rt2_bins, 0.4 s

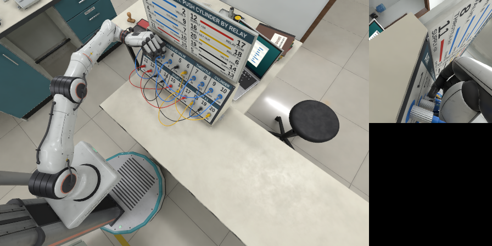R 785 132 172, 5 -72 -70, 43 -61 66, 0, tips 22 54 154, 26 79 157, 9 64 89, -15 61 79, -31 59 72. Base. Camera 385 -414 892, 24 26 -93, 65 -76 -5

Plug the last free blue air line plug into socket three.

0 126 128 130 128 128 128 255 128 128 128 128 128 128 128 128 128 128 128 128 128 128 128 128 128 128
